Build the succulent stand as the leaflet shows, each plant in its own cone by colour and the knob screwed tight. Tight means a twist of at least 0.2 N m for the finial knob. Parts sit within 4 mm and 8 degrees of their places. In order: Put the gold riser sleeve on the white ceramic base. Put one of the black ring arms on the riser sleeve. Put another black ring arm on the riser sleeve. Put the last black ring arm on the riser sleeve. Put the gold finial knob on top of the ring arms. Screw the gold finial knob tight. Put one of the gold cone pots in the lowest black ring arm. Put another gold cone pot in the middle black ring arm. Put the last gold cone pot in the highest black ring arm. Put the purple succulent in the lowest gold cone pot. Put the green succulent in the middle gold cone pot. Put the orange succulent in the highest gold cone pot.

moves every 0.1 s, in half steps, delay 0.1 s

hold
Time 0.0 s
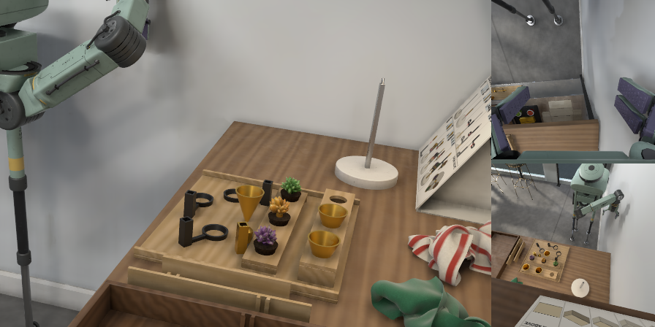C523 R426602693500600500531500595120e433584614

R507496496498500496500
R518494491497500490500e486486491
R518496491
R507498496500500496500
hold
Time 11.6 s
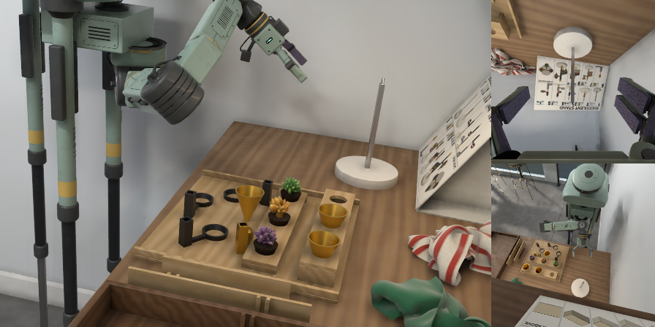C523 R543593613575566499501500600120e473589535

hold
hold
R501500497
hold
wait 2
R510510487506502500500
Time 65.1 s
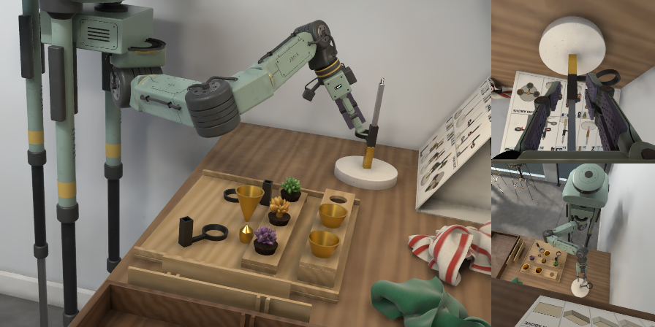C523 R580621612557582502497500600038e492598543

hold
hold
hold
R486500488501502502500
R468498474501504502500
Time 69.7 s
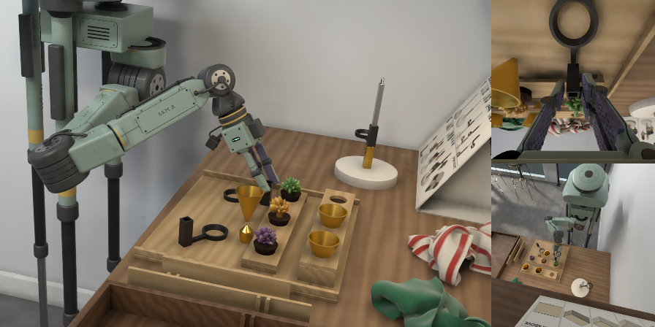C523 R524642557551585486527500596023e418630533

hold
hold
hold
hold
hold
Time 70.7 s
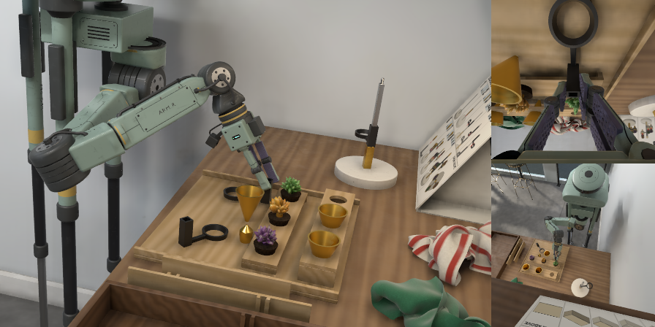C523 R524639557551585485527500596018e419629533

R506422510
R518418518500496500500
R532420524500494500500
R538422530501494502500e562424487
R540422533500494500500
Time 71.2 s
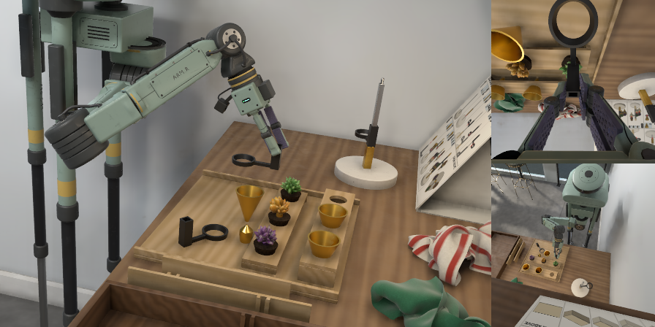C523 R528619561551585487524500597018e428614529

R543426532500494500500
R550432531502492499500
R559442534502492499500
R567448535499490498500e570448512
R569450536499490498500
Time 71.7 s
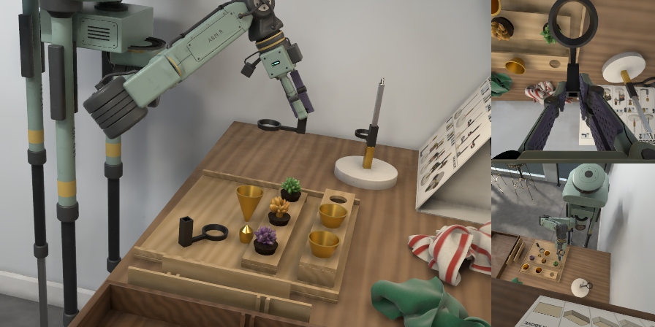C523 R542601570551586491518500598018e447597528

R568448534499490498500
R566448533498490496500
R567448535498490496500
R565446536501490497500e561456531
R565446538501490497500
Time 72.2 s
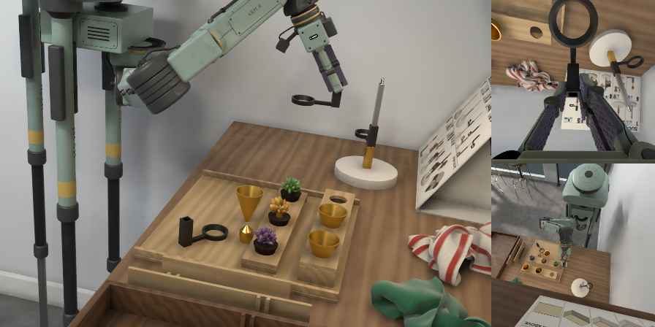C523 R560587580552585496508500600018e466584534

R563452541499490498500
R565460547499492498500
R566476555499494498500
R564492560499494498500e556478542
R564498565
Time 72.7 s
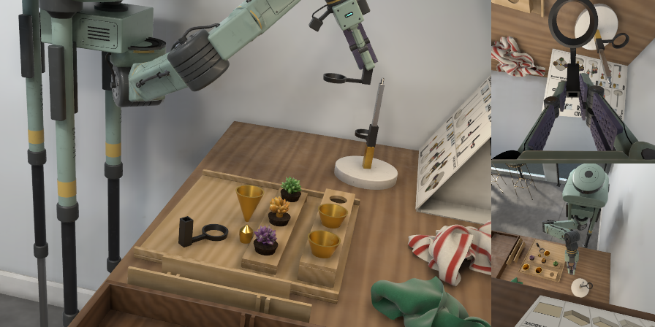C523 R577577593553585500500500600018e484575545

R562498565501496497500
R549498551
R536498535499498498500
R518498518
R505500507
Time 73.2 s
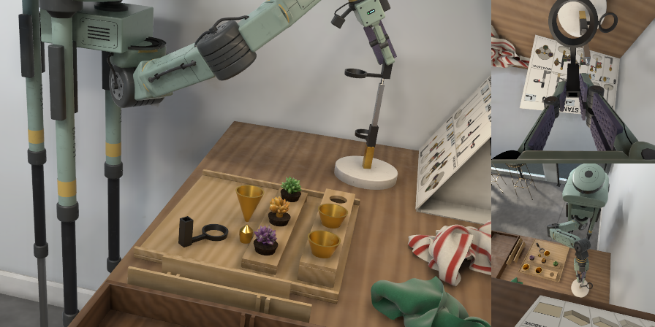C523 R591576606553585501498500600018e497571557

hold
hold
R499502503
R499502509
R499502513501498502500e500494504
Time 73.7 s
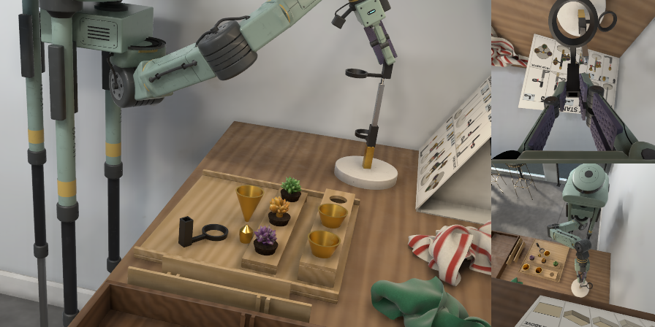C523 R591577607553584501498500600018e497571557

R499502518
R497500519
R497502519
R498506516
R500510511
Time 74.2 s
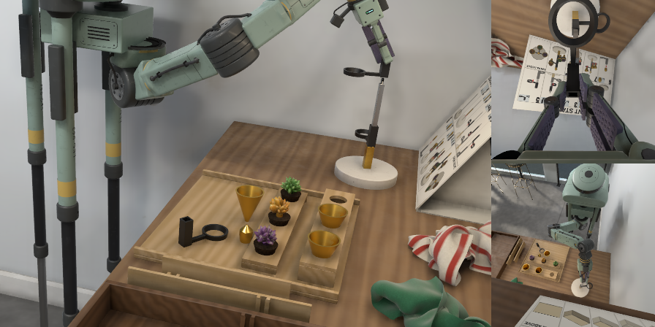C523 R590577611553585502497500600018e498570559

R500514506
R501514502
R500514500
R499510498
hold
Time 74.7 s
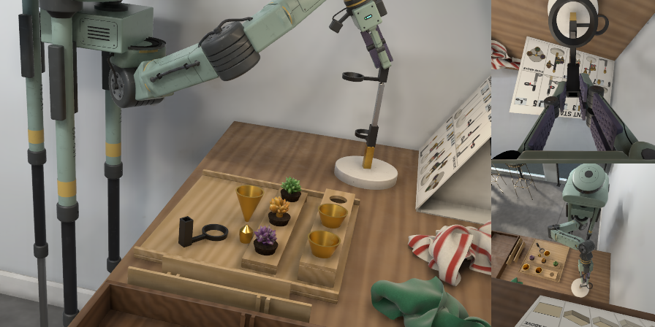C523 R590581612553585502497500600018e499572558

R500500500
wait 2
R500502500
R500504500
R500506500
R500506500
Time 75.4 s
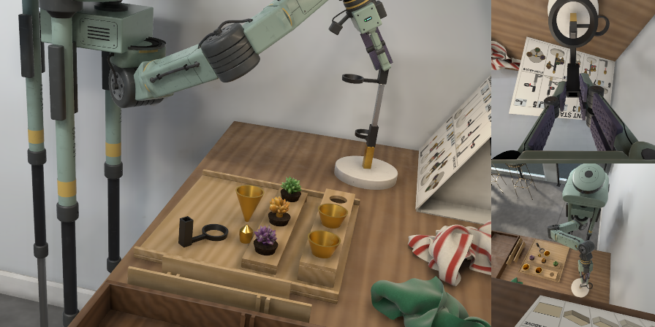C523 R590582612553585502497500600018e499572558

R500506500
R500508500
R500508500
hold
hold
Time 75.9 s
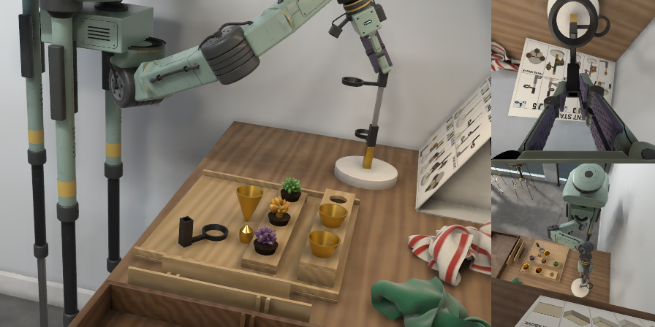C523 R590583612553585502497500600018e499573557

hold
R498506501
R498512501
R498520501
R498524501
R498526501e495510489
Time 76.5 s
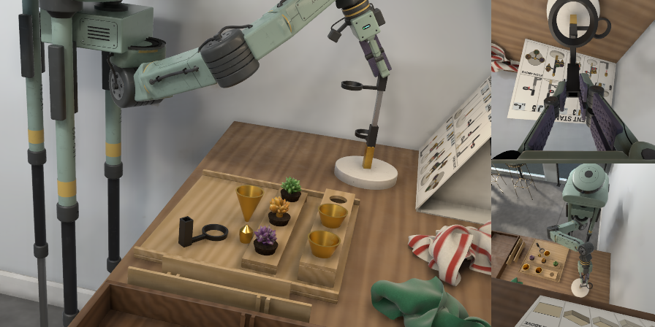C523 R590586612553585502497500600018e499575556

R498526501
R498528501
R498528501
R498526501
R498526501
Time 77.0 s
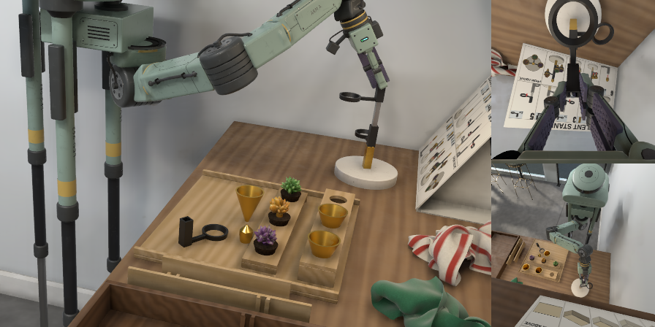C523 R590594612553585502497500600018e499578554

R498526501
R499526503e494510492
R499526503
R499526503
R498528501
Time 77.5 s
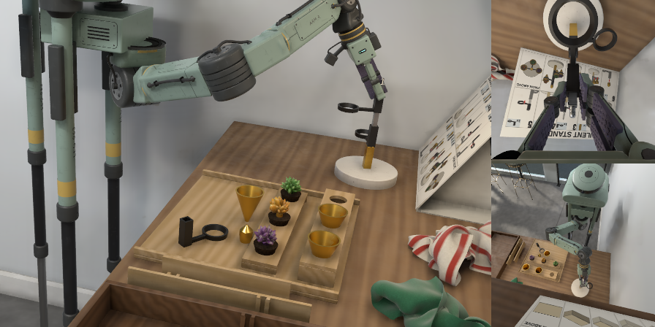C523 R590601612553585501497500600018e498581552

R498528501
R498528501
R498526501
R498522501
R498518501
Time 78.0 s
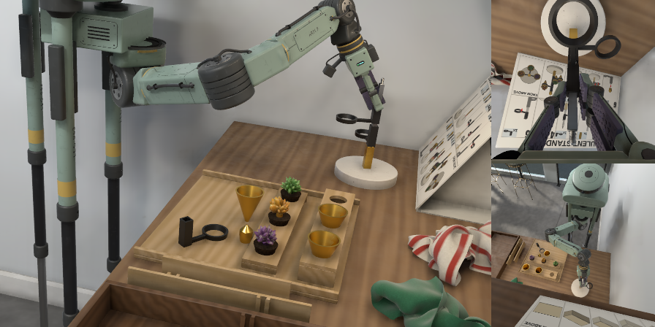C523 R590608612553585502497500600018e498585550

Re496500495
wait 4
R496506502
hold
R496508502
hold
hold
R496508502501498502520
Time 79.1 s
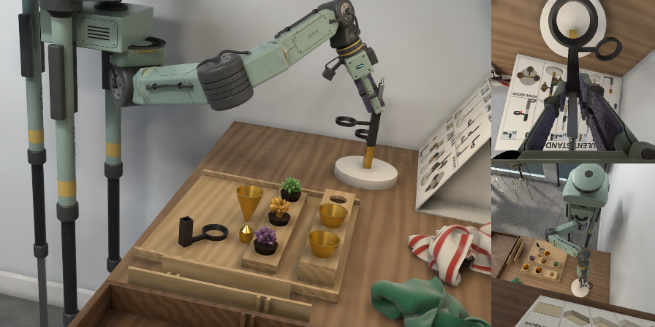C523 R590609612553584501497500600018e498586550

hold
hold
hold
hold
R502500499
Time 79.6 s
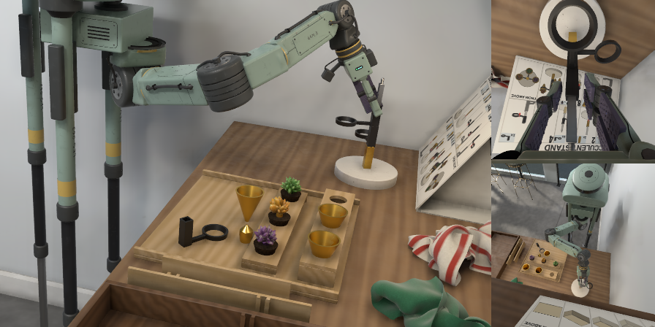C523 R590610613553585502496500600038e498586550

hold
hold
hold
R487494501
R474488500
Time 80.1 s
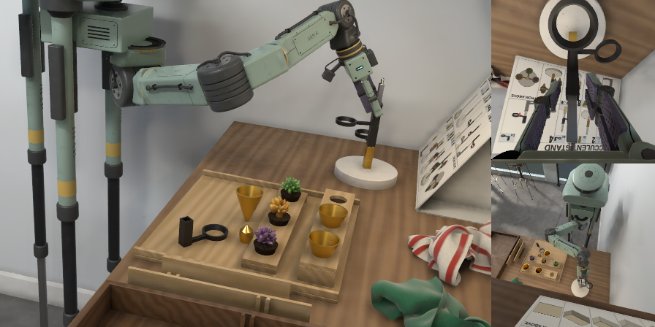C523 R590610613553585502496500600039e498586550

R458482498
R449480497
R455482497e472488485
R467486499
R484492498
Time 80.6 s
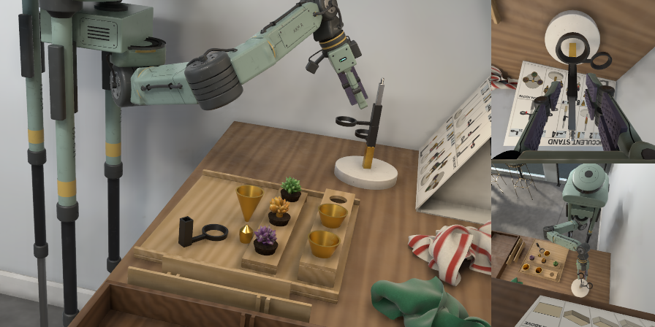C523 R579605612553585502496500600039e492584546

hold
R500500500
hold
R497500499
R486500486500494500500
R471500471499486503500
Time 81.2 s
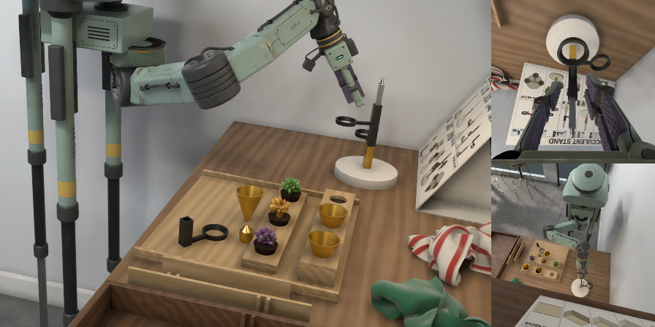C523 R577605612553585502496500600039e491584546

R454498452498476505500
R441498442499468507500e439534456
R436500435499466507500
R433502433497466508500
R433504433498464510500
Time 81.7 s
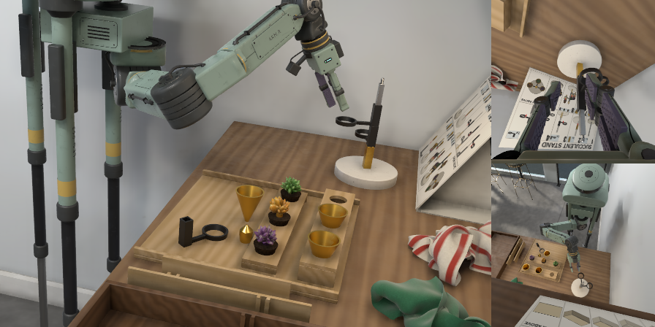C523 R563604597547587514471501596039e477592536

R434504434498464510500e442536476
R436504434497466508500
R441508436496466506500e450530484
R444512439496464506500e443512487
R449514441496464506500e442500490
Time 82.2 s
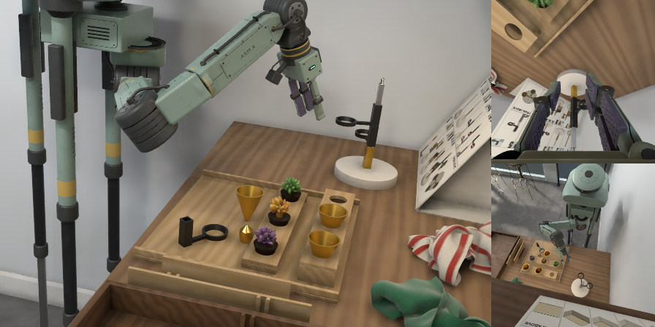C523 R546606580536590525442501581039e462603530

R448512437494464507500e439490493
R450512436494466507500e436478496
R451512438495466504500e435470499
R451514440495466504500e439468504
R451514438495464504500e444466506
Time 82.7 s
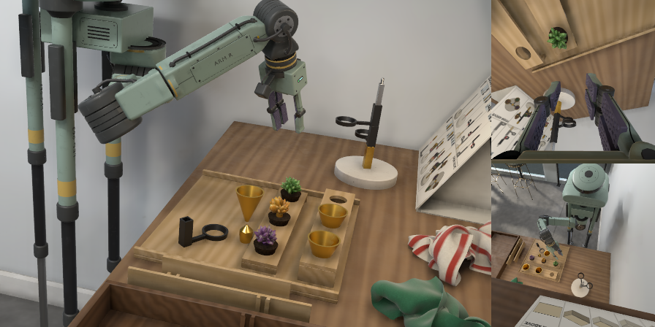C523 R532609564523593530419501558039e445599528

R451514440495466504500e449464508
R454514441497466503500e454464510
R458516446496466502500e462468512
R461516449496464502500e469466513
R461514447496464502500e471464514
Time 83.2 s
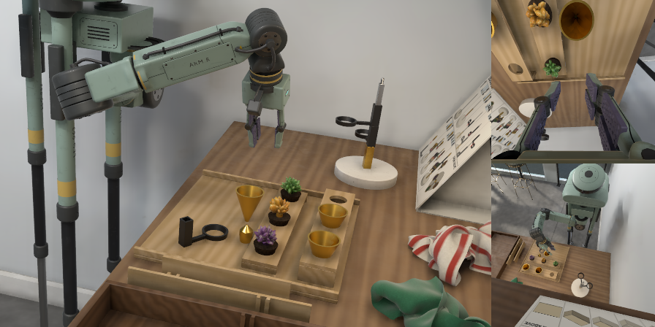C523 R520613548510594532404500529039e431591530

R461512447498464501500e477472512
R459514448497464499500e480478510
R459516448497464499500e484482509
R461516449498464501500e491492504
R463514453498464501500e493486505
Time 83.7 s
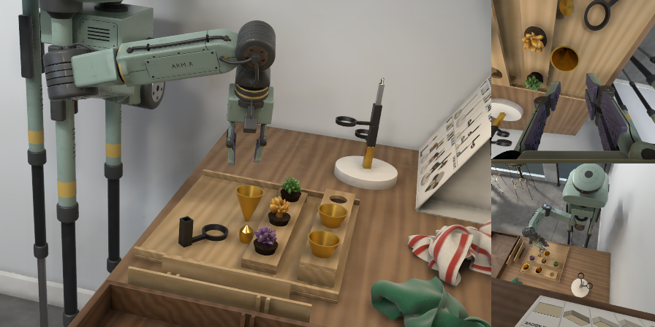C523 R509617534500595533400501496039e425584533

R464516454498464501500e492486506
R465516456498466501500e496486506
R467518457500464500500e500488504
R469518457501464502500
R469516457501464502500e503494501
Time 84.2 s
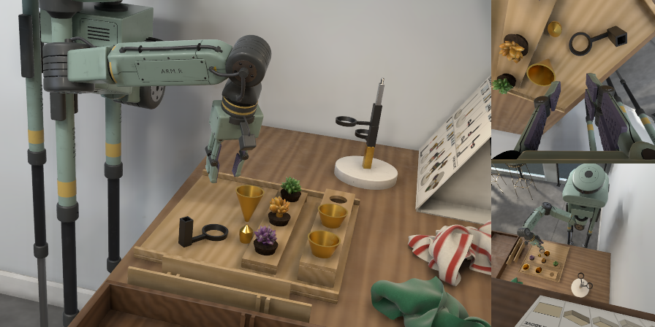C523 R500621522489594531407501464039e424581534

R470516458500464500500e502484504
R473514461500466500500
R478512468500472500500
R484508476498480501500
R490504487498490501500
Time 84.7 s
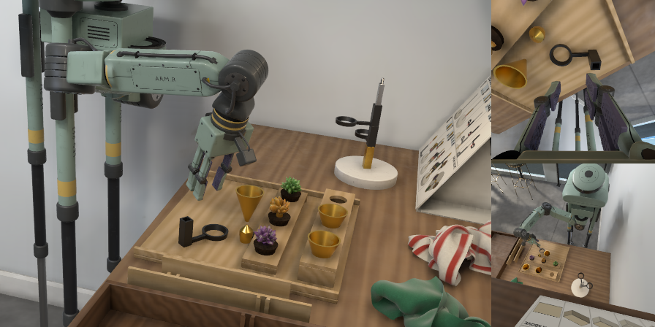C523 R493625512480594527421501439039e424581534

Re501494502
hold
hold
R498506494
R495512487501498502500
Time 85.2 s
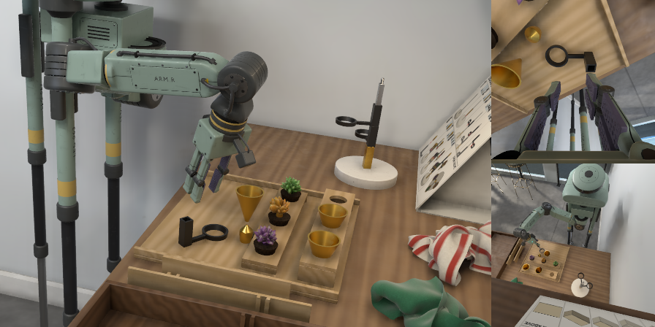C523 R492626511479594526423500437039e424581534

R491520478503498503500
R489524472
R485526469503500503500e506500500
R486528471503500503500e508488503
R487530484
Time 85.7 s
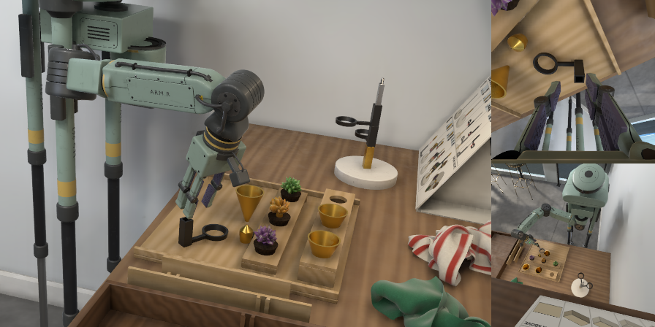C523 R489631504477593528423500436039e426584533

R489534500503500503500
R489538509e492514497
R489538511503500503500
R491530510
R492522508501500502500
